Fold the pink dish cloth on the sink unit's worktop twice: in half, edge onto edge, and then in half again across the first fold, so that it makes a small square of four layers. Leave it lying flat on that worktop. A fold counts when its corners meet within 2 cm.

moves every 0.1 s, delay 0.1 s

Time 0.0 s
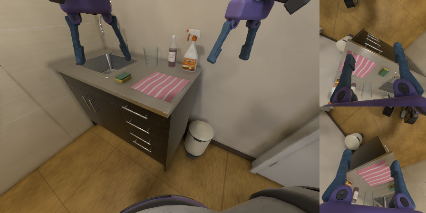C542 R551527335500600500403500475100e615492290 L463524324500600500403500475100e407483269

hold
R495502504 L496500496
R488504510500501500500 L489500490
R479507516500504500500 L480500484
R472510522500506500500 L474500478
R467513526500508500500e468490519 L469500473e469501475
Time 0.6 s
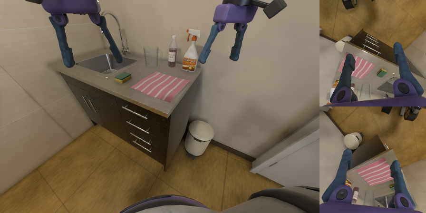C542 R543530342500600500402500481100e607489296 L456524317500600501403500475100e398483263

R465516527500510500497 L467500470e468502471
R464517527501512500500 L467499470e469505472
R464518528501514500495 L469499472e472507474
R465520528501514501500 L474500477e477507478
R466521528501514501500 L480500483e483506483
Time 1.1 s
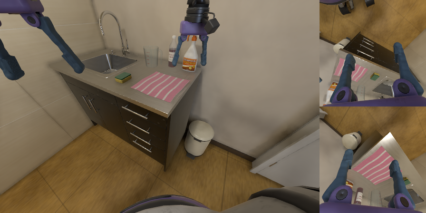C542 R523540357500600499400500504095e586487308 L439524302500600501403501475100e381486248

R467522527501515500500 L488500490
R466523527501515500497 L495500496
R467525527501515501500
R468526526501514501500
R469528525501513500500
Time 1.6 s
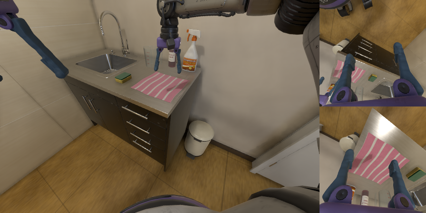C542 R505553372500600499405500531092e564495318 L435524299500600500403500475100e379487245

R470530524501513500500
R472532522501511500500e465532513
R476533520501509501500
R483532515500507501500
R490527509501505500500
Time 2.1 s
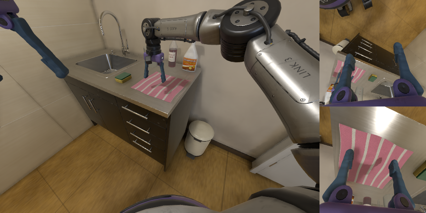C542 R491571383500600499412501548092e545511324 L435524299500600500403500475100e379487246

R495518504
hold
R500501500
hold
hold
R500506499
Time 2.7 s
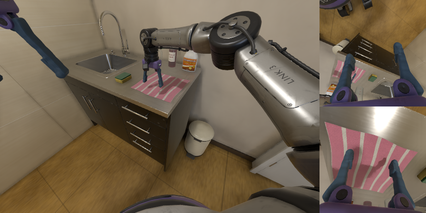C542 R490575384500600500413500550092e544514325 L435524299500600500403500475100e379487246

R500515498
R500521497
R500522498e505512505
R500520499
R500515500
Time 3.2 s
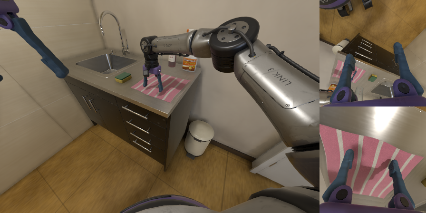C542 R490584383500600500413500550092e546519326 L435524299500600500403500475100e379487246

R500508499
hold
R500502500499500500497
R500502500499500500508
R500502500500500500500
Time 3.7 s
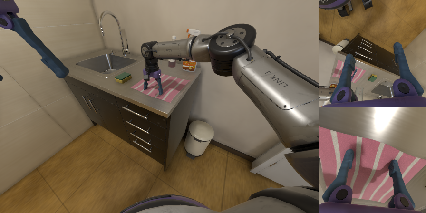C542 R490587383500600500413500550091e546519327 L435524299500600500403500475100e379487246

hold
hold
hold
hold
R499502497
R497502494
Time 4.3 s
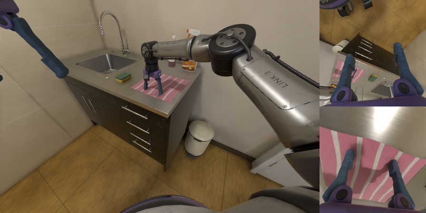C542 R489587382500600500413500550090e546519327 L435524299500600500403500475100e379487246

R494502490
R492502487
R491502486
R490502485
R490502485
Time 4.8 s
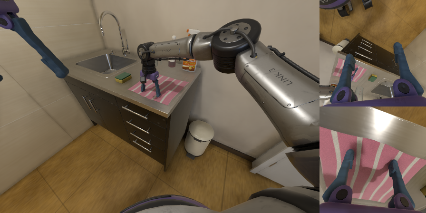C542 R485587376500600500413500550090e546516326 L435524299500600500403500475100e379487246

R492502487
R494502490
R496501494
R498498497
R500493499500501500497
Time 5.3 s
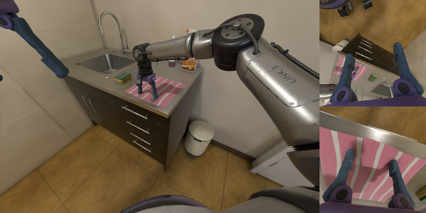C542 R482587371500600500413500550090e546515325 L435524299500600500403500475100e379487246

R505484503500504501500
R511478508499508502489
R521475515499516503500
R528476520498523504491
R531480522498528505500
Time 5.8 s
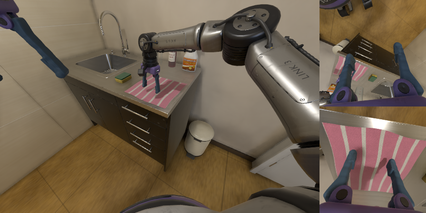C542 R491575377496600499428497569070e553510325 L435524299500600500403500475100e379487246

R531486522498529506491e522494499
R531490522498529506500
R530493522498530505491
R530496522498530505500
R530498521498529505491e523507501
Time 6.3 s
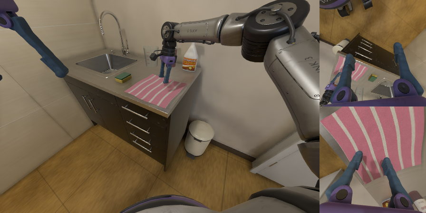C542 R508570389485599501477495597052e565509325 L435524299500600500403500475100e379487246

R531500522499529506500
R533502523499529505492
R534504524498528505500
R534507525498525505497
R530510521499518503500
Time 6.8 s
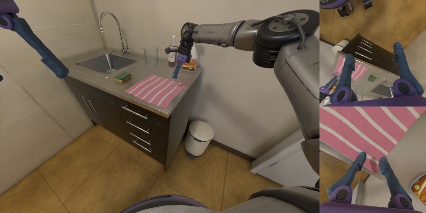C542 R526571402477597508531500595032e574515326 L435524299500600500403500475100e379487246

R521511515500510501500
R510507508
R503502502501501500500
hold
R500499500500500500500
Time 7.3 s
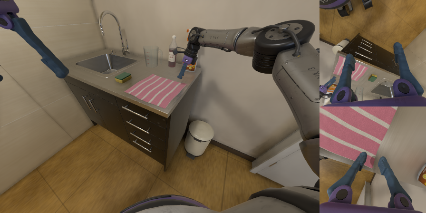C542 R532575406476597510540500592032e576517326 L435524299500600500403500475100e379487246

hold
hold
R501510500
R502519500
R502524500e506514502
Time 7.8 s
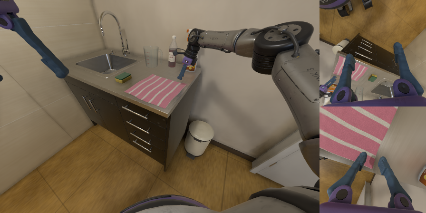C542 R532578406476597510539500592032e576519327 L435524299500600500403500475100e379487246

R500522500
R500517500
R500511500
R500506500
hold
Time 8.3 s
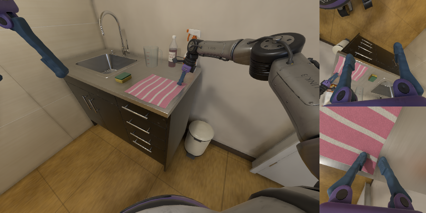C542 R533586407476597510539500592031e577523328 L435524299500600500403500475100e379487246

hold
R499504498500500500492
R499504496500500500484
R499504496
R499504497500500500491
R498504496
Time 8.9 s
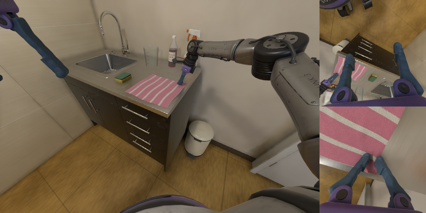C542 R532586405476596510539500592006e579523327 L435524299500600500403500475100e379487246

R499503496500500499495
R498503496
R499504496
R499503497
R500501498
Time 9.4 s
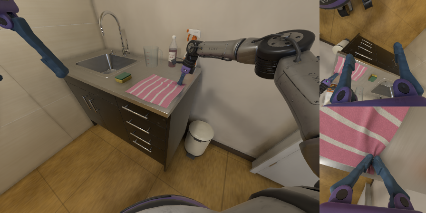C542 R531586403476597511540500592001e580522327 L435524299500600500403500475100e379487246

R499497497
R497491495
R495483491502501498500
R493477488504502496500
R490472484506503494500
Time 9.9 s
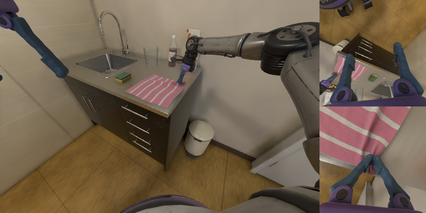C542 R529580399479597513541496591001e582515324 L435524299500600500403500475100e379487246

R488470481507504492500e505474489
R487470477508504490500
R486472475509504489500e497473489
R484476472509505489500e494477490
R482481470509505489500e488477491
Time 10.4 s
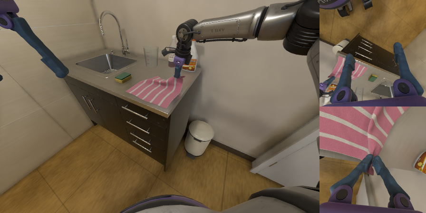C542 R521564386499595530545473585001e583501318 L435524299500600500403500475100e379487246

R481488469509504490500
R481494469508504491500
R484501472505503493500
R487506478503502495500
R493505488
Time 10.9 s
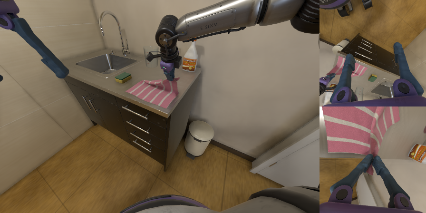C542 R512562371515589542545456578001e574491314 L435524299500600500403500475100e379487246

hold
R500500500
hold
hold
hold
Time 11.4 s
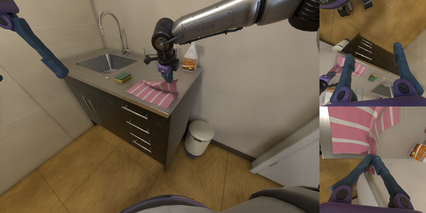C542 R511562370516589542545456578001e573491314 L435524299500600500403500475100e379487246

hold
hold
hold
hold
hold
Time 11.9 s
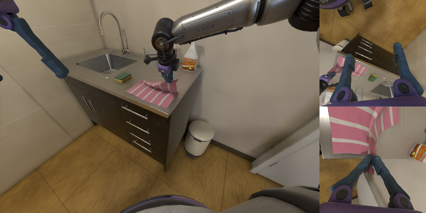C542 R511562370516589542545456578001e573491314 L435524299500600500403500475100e379487246

hold
hold
hold
hold
hold
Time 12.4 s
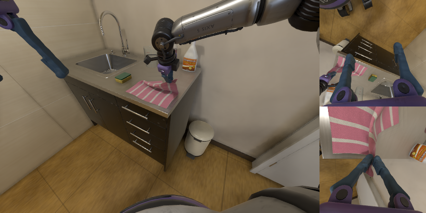C542 R511563370516589542545456578001e573491314 L435524299500600500403500475100e379487246

hold
hold
hold
hold
hold
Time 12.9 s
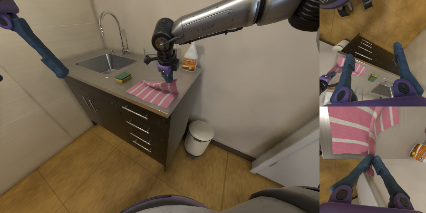C542 R511563370516589542545456578001e573491314 L435524299500600500403500475100e379487246

hold
hold
hold
hold
hold
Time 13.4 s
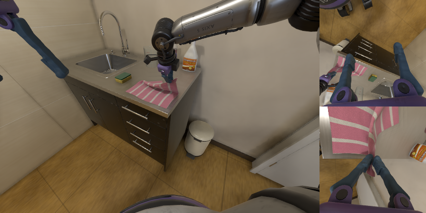C542 R511563370516589542545456578001e573491314 L435524299500600500403500475100e379487246

hold
hold
hold
hold
hold
